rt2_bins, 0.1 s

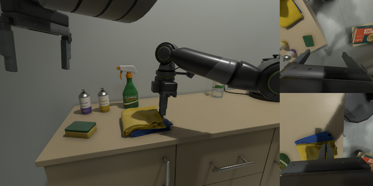R 501 -187 69, 6 6 -100, -69 73 0, 4. L 667 102 266, 10 12 -99, -21 97 9, 110. Camera 299 244 286, 55 -79 -29, -83 -56 -4

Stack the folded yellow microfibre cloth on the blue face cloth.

0 129 128 130 126 129 128 243 128 128 128 128 128 128 0
